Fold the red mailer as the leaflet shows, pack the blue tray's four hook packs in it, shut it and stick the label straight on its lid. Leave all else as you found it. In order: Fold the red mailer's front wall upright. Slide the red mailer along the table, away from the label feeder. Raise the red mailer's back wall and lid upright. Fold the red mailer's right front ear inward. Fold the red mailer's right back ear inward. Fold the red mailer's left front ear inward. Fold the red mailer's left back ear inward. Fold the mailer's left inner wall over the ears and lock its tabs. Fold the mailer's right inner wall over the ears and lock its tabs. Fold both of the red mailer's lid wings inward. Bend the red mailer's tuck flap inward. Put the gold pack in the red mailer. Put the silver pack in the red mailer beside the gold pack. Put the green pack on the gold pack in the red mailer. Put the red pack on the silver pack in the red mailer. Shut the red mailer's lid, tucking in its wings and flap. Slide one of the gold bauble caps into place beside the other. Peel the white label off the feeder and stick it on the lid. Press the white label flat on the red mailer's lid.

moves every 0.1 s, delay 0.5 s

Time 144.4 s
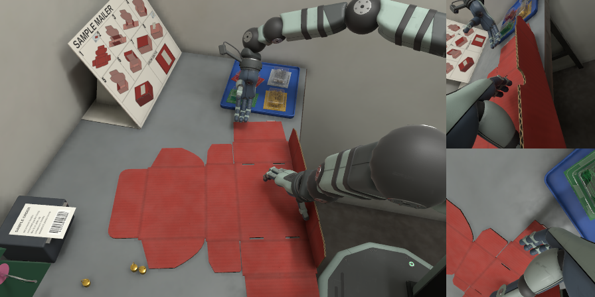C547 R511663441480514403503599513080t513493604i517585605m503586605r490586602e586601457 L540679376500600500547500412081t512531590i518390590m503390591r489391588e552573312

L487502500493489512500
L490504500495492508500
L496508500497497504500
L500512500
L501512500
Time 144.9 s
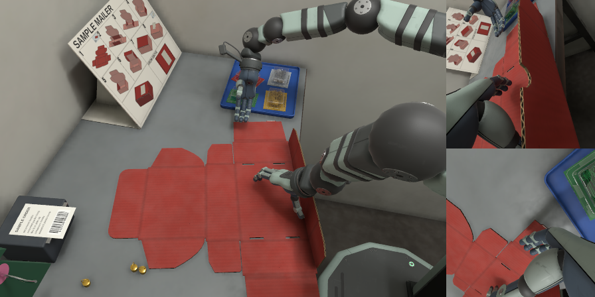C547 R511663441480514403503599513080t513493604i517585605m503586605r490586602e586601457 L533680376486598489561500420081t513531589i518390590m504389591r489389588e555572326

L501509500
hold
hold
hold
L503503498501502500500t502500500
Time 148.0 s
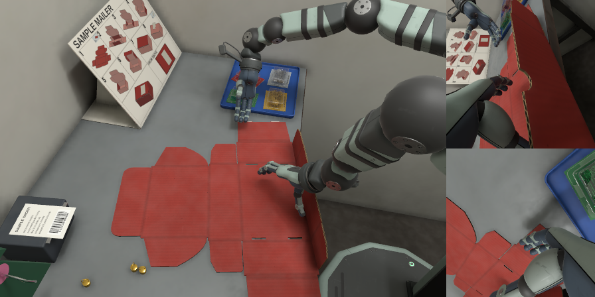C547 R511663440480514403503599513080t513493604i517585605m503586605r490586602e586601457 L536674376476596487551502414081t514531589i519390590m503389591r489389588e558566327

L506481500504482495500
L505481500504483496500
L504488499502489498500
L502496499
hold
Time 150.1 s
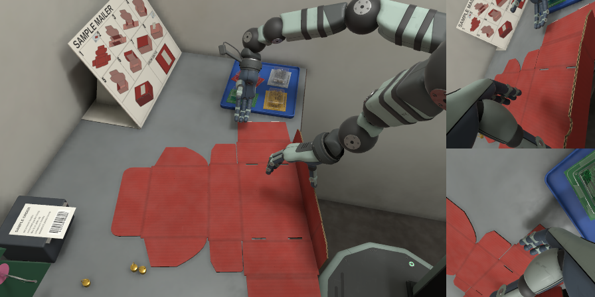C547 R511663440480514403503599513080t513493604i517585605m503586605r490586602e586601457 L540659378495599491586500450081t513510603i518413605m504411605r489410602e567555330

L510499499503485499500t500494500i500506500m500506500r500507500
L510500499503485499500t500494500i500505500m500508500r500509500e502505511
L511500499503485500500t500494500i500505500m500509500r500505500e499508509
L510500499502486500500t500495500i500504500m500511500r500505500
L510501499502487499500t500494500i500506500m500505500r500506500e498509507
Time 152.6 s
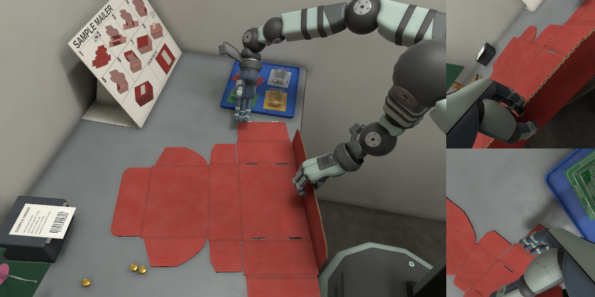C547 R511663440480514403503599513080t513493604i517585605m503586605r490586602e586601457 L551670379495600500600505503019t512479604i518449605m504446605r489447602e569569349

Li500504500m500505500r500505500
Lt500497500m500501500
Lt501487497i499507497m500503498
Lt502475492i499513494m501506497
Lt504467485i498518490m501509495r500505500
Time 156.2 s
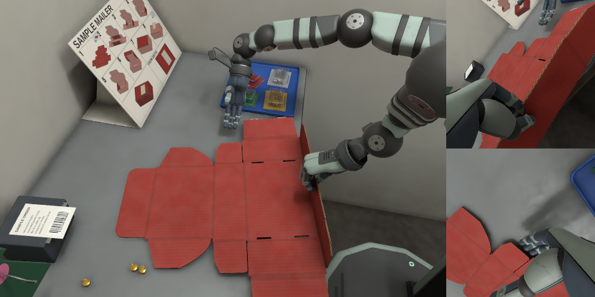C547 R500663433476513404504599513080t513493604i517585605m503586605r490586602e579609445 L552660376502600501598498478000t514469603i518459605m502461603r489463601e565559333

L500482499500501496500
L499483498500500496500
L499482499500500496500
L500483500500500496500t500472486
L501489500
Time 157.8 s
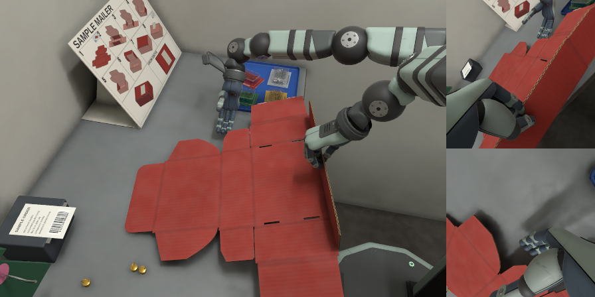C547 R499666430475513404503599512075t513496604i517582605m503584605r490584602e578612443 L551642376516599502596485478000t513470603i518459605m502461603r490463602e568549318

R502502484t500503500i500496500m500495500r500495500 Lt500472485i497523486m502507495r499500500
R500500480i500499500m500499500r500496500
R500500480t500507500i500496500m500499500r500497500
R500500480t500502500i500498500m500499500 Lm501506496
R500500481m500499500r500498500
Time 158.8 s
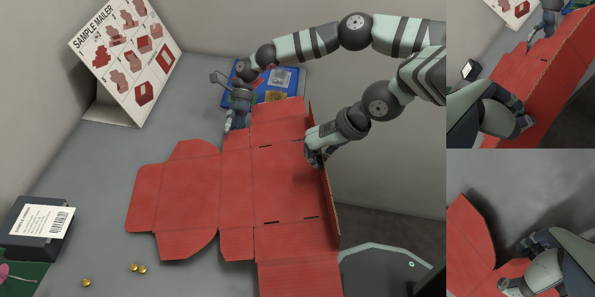C547 R502672417474509404502600509050t513509604i517570605m503573605r490571602e581609450 L551642376516599502596485478000t513470603i518460605m505461603r489463602e568549318

Lm500505497
Lm498502499
hold
R502499498 Lm500505497
R502498498
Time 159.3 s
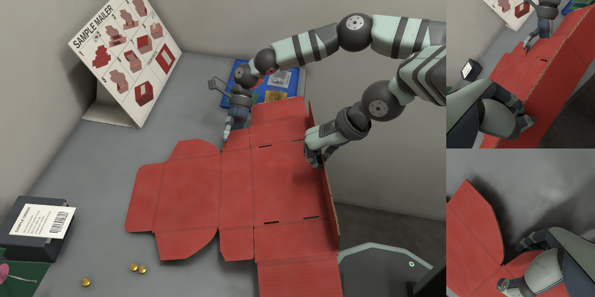C547 R502672413474509404502600509048t513509604i518569605m503570605r490571602e581609449 L551642376516599502596485478000t513470603i518459605m506461603r490462602e568549318

hold
Lm501506496
hold
hold
Rt500504500i500496500m500497500r500496500
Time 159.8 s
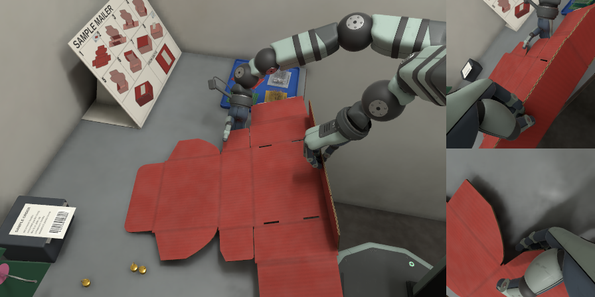C547 R502672412474509404502600509049t513509604i518570605m503570605r490571602e581608449 L551642376516599501596485478000t513469603i518459605m503461603r490462602e568549318

R502499498t500502500i500499500m500499500r500495500
Rt500508500i500496500m500498500
Rt500502500i500498500m500498500r500499500
Rt500503500m500499500r500499500
Rt500509499i500494500m500496500 Li497524485m502507496
Rt500502500i500497500m500497500r500497500
Rt500503500i500495500m500495500r500495500
R502500498m500495500 Lt499472485m501505497
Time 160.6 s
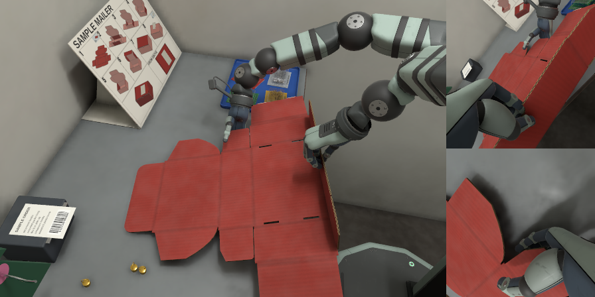C547 R502672412474509404502600509042t513513604i518567605m503568605r490566602e581608449 L551642376516599502596485478000t513469603i518459605m502461603r490462602e568549318

Rt500504500i500497500m500499500
Rt500499500i500499500m500499500
Rt500502500i500498500m500499500 Lm500504498
Rt500506499i500496499m500496499r500495500
R502499499t500502500i500497500m500497500r500497500
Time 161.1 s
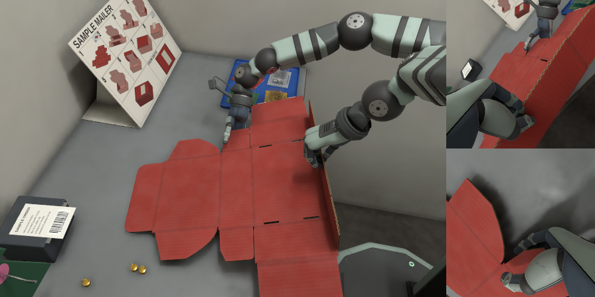C547 R502672412474509404502600509032t513518604i518562605m503563605r490563602e581608449 L551642376516599502596485478000t513470603i518460605m503461603r490462602e568549318

Rt500503500i500497500m500495500r500496500 Lm501505497
Rt500499500i500501500m500501500
Rt500506499i500497500m500499500
Rt500499500i500499500m500499500 Lm500504498
Rt499500500i500500501m500499500
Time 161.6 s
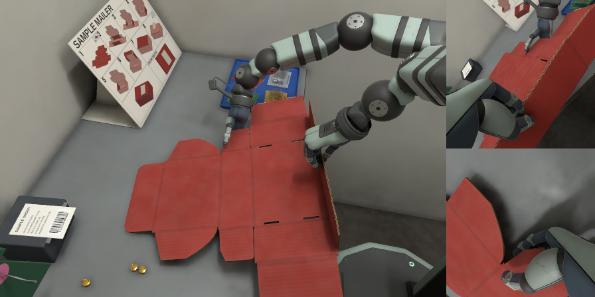C547 R502672412474509404502600509023t513522604i518557605m504559605r490558602e581608450 L551642376516599501596485478000t513469603i518459605m503461603r490462602e568549318

Rt500506499i500497499m500497499
Rt500500501i500499500m500498500
Rt500504500i500496499
Rt500497501i500500501m500500501r499499500
R502499498t500502500i500497500m500497500r499496500
Rt500502500m500495500r500495500
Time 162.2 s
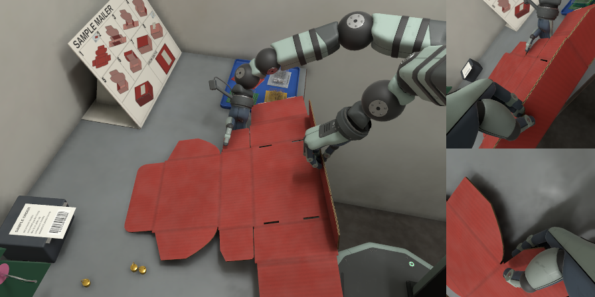C547 R502672412474509404502600509021t513523604i518556605m504557605r490556602e581608450 L551642376516599501596485478000t513469603i518459605m504460604r490462602e568549318

Rm500499499
Rt501509497i500495498m500498499 Lt500473486i497525485
Rt500501500i500499500m500498500r500499500
Rt500503499i500499500m500498500
Rt500506498i500497499m500498499
Rt501513495i499492497m500496498
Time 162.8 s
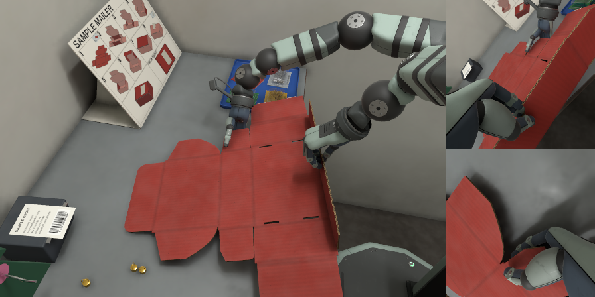C547 R502672412474509404502600509012t513527604i518551605m504552605r489552602e581608450 L551642376516599501596485478000t513469603i518459605m504460604r490462602e568549318

Rt499496502i500502501m500500501
Rt499493502i500504501m500498501r500496500
R502499499m500498502r500495500
Rm500496501r500495500
Rm500496500r500495500
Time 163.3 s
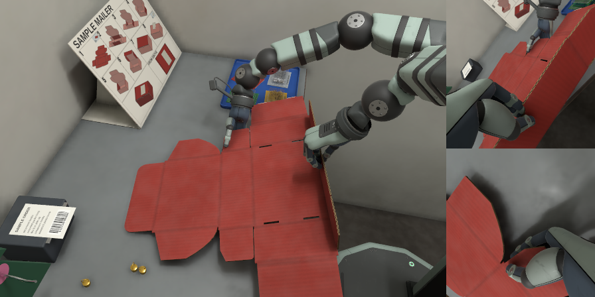C547 R502672412474509404502600509003t513533602i518548604m504550604r490551602e581608450 L551642376516599501596485478000t513469603i518459605m504460604r490462602e568549318

Ri500501501m500495500r500495500
Rt501506499i500498500m500499499r500498500
Rt502512497i500494498m500498498
Rt502518494i500490496m500497497
Rm500496498
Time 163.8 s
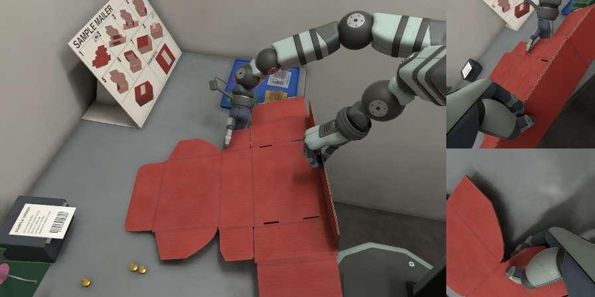C547 R503672412474509404502600509009t512527604i518551605m504547606r490546602e581608450 L551642376516599501596485478000t513469603i518459605m504460604r490462602e568549318

Ri499494498m500495498r500499500
R503499502t502519491i499489496m501493497 Lt500475487i497524485m500503498r500499500
R506498505t502519490m501492496 L500499499t500476488i497523486
R508498507t502520490i500488495 Lt500477489
R509498508m500491496r500499500 L500498498i498522487m500502499r501504498
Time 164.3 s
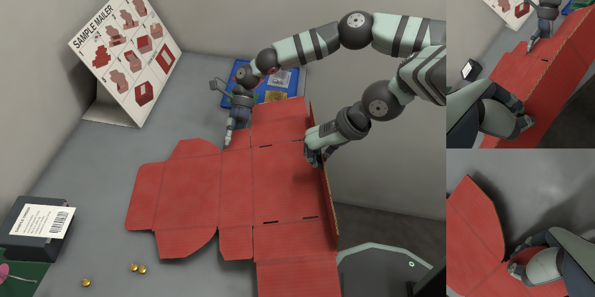C547 R503672412474509404502600509000t513535603i518548604m503544604r490543602e581608450 L551642377516599502596485478000t513469603i518459605m504460604r490462602e568549318

R508499507i499487495 L500498498r501504498
R506499507 L499499498
R505499507 Lt500477490i498521488
R506499507t501521490i499487494m501490495r500499500 L499500499
R507500507
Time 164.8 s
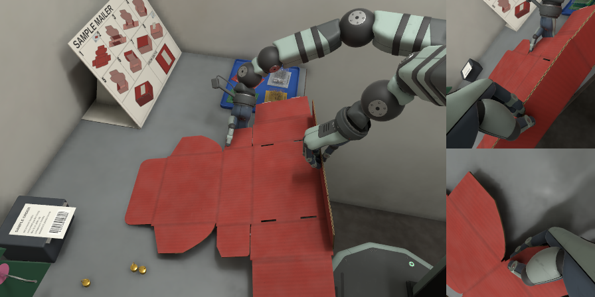C547 R505672414474509404502600509000t514536602i518547604m504544605r490543602e583607453 L551642376516599501596485478000t513470603i518460605m504460604r490461602e568549317

R508500507
R506499505
L501499498t502477489i498519489
hold
Rm498489494
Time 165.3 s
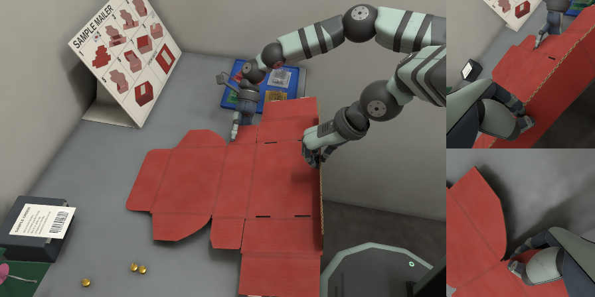C547 R508672419474509404502600509000t514536603i516547604m505544605r489542602e586606457 L550642376516599501596485478000t512471604i517461604m504460604r490461602e568549317

hold
Le492507498
Le487512496
Le486514496
R500500499 L502505499501500502500
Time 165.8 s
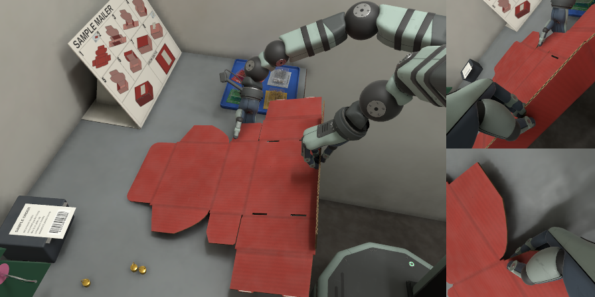C547 R509672420474509404502600509000t514535603i516546604m507543605r489541602e587606458 L550642376516599501596485478000t512471603i517461604m504460604r490461602e568549317

R499500500501500501500 L504512499501499505500
R499500500502500502500 L506516498500499506500
R499500500502500503500t501521489m502490494r501496498 L506517498500500506500
R498500499502500503500 L505518497501500506500
R497500499502500502500 L504519498501500507500t503477490i498518490
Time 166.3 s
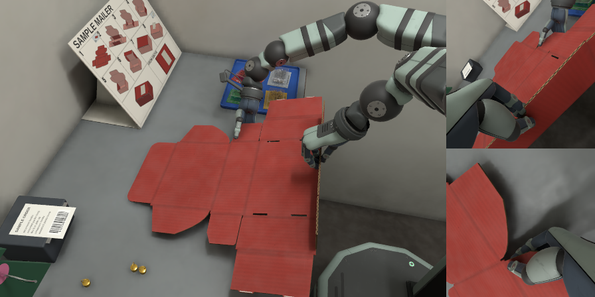C547 R509672421474509404502600509000t513535603i516546604m502543605r489541602e586606457 L550642376516599502596485478000t512471603i517461604m504460604r490461602e564553316

R498500499502500502500 L504520498500500507500
R499500499501500502500 L505518499500500506500
R499499499501500502500 L506518498501500506500
R498499499502500502500 L506519498501500507500
R498500500502500502500 L505519498500500507500
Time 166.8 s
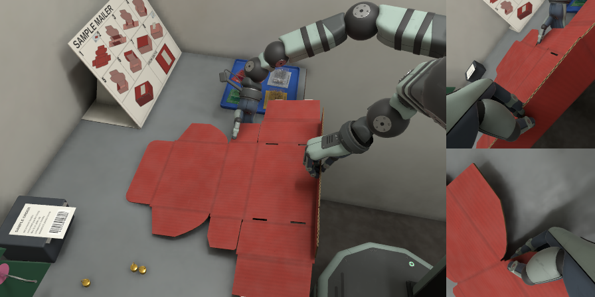C547 R508673421473511404498599512000t513535603i516546604m502543605r490541602e586606457 L552651376505600503597496478000t512471603i517461604m504460604r490460603e563557326

R498500500502500502500t500522489i501489496m502489493 L505519498500500506500
R498501500502500502500 L504519497500500506500e503523524
R498500499502500502500 L504518497500500506500e500529520
Ri500491496 L504513497500500504500
L503506498500500502500
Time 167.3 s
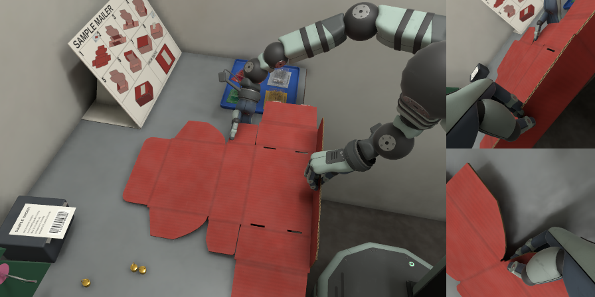C547 R506673421473513405494599515000t513535603i516545604m502543605r490542602e586606457 L554662375493600504597508478000t512471603i517461604m504460604r490461603e566564341

hold
R501499500 Lt503476489
hold
hold
Rt502523488i500493496m498488492 L500499499t503478491i498516491r500503498
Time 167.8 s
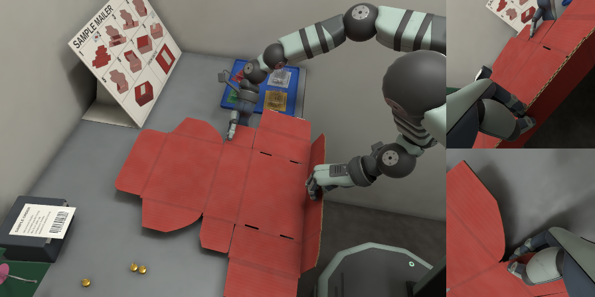C547 R505674421473515405490598518000t512534603i517544604m507543605r489543603e586606456 L555671375483599504596517478000t513471604i517461604m504460604r490461602e567574350

Lt501490497i499507497m500501500r500501499
L499499500t500500499i500499500m500499500r500499500
L499497500t500499500
Rt502523489i499493498m502489494 L498489500500504498500t500499500e495486484
L498479500499508496500t500499500
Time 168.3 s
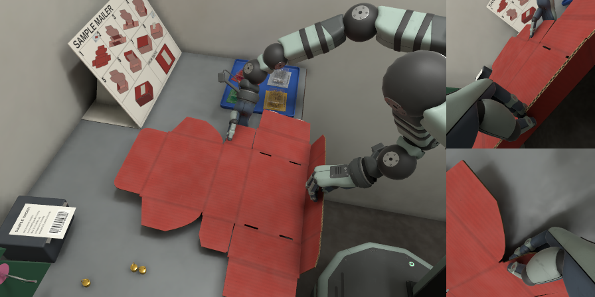C547 R505674421473515405490598518000t512534603i517544604m507543605r489543603e585606456 L555671375483598504596517478000t513471604i517461604m504460604r490461602e567574350

L497474500499510496500t500499499i500497501m500498500r500498500
R501498498500500500500t502522489i500490496 L497476499499511496500i500496501
L494484501498513497500t500502499i500491501m500494500r500494500
L490493502497514498500t500500499i500488502m500495501r500496500
L488498504496514499500t500504500i500487499m500492501r500492500
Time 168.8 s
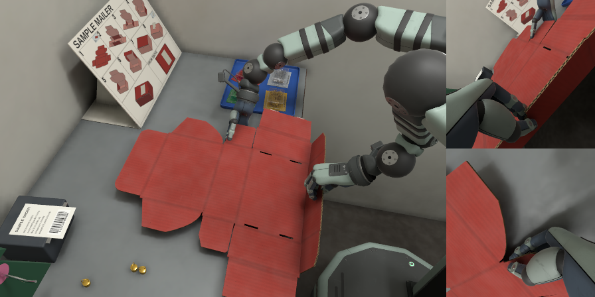C547 R505674422472515405490598518000t512534603i518545604m501543605r490542603e585606456 L554667375485599504595515474002t512475604i517462604m504459604r490461602e566568344

L488499504496515500500t500502500i500492499r500492500
L489499504496515500500t501505501i500493500m499492501r500489500
L489499504496515499500t501504501i501496501
L487499504496515499500t501506501i501494501m499493501r500492500
L486498505497515500500t500503500i500498500m500496500r500497500
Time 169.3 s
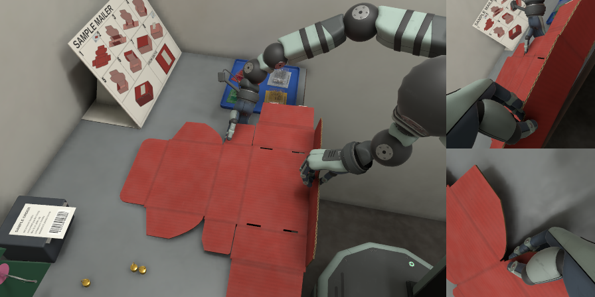C547 R504674421472514405490598518000t513535603i519546605m501542605r490541602e586606456 L550659376492600502588508453011t512477603i517453606m504454604r490456602e559563324

L486498505497515500500t500504499i500495500m500494500r500495500e494509483
Rt500522489i498490495m503489493r500497499 L486501505496515500500t499500499i500498500m500497500r500498500
L488513505497515501500t499502499i500495500m500495500r500495500
L491525505499515502500i500496500m500496500r500495500
L491532505499515502500t499503500i500493500m500493500r500493500
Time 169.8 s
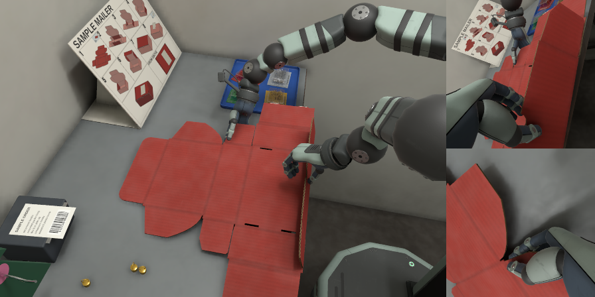C547 R504674422472515405490598518000t513535603i519546605m501542605r490541602e586606456 L543659379492600496571503430030t513487605i518443606m503444605r490443602e555565312

L491532505499514502500t499505500i500491500m500491500r500491500
L495521503500509502500t499508500i500489500m500489500r500489500
Ri500493497m501487492r502493496 L499508500t499511499i500488500m500489500r500489500
Lt497512499i500488500m500489500r500489500
Lt497512497i500489500m500489500r500489500
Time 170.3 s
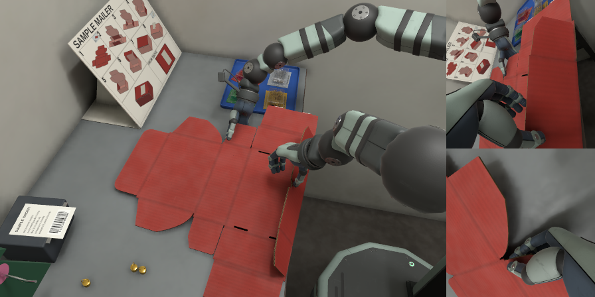C547 R504674422472515405490598518000t513535603i518545604m503543605r489542603e586606456 L536666382490599494549500413044t513494604i518438606m504437605r490437602e551574309

Rr502491496 Li500489499m500488500r500489500
Li500492499m500490500r500490500
Lt498497501r500494500
L503498499t498495502
L506493497t499494503e500499495
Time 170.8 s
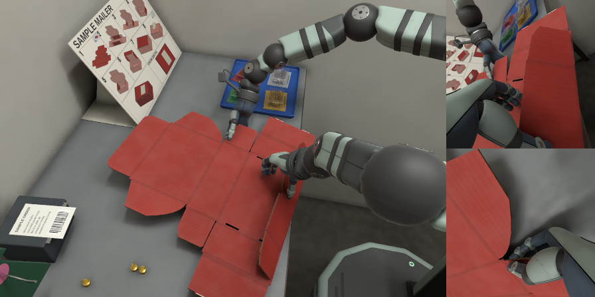C547 R504674421472514405490598518000t513534603i518545604m504544605r489544604e586606456 L534673384487599494539500408078t514512603i518421606m503422606r490421602e550578310

L510488495t499493503
L511486495t500493503
L511485495t500494502
L509480496
Ri498491497r500496498 L507474497
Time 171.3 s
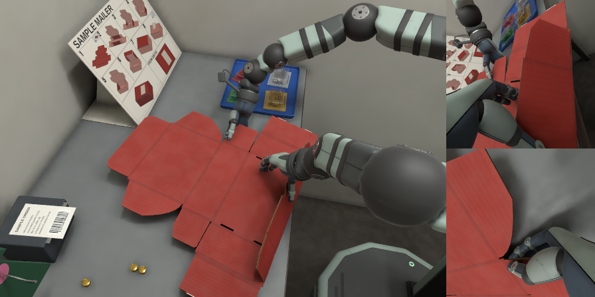C547 R504674421472514405490598518000t513534603i519545604m504544605r489543603e586606456 L535673383487599494539500408081t512517600i518413605m503410606r490410602e550578309

L506472497
L502476496500501499500t500501500
L492487496500505499500t501502499
Ri500491496r501498499 L482496495500508500500t501502499
L479500495500509500500
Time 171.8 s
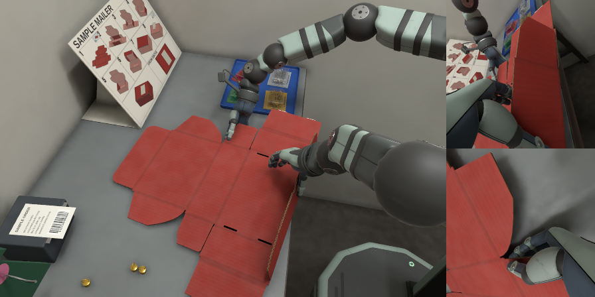C547 R504674421472514405490598518000t514535603i519546604m504543605r490540602e586606456 L540664381487599495539500408081t512508604i518413605m503410606r490410602e553570306

L479500494500509500500
Rr501496498 L480501494500509500500
L483503495500508500500e496512493
L491512497500505500500
L498520500
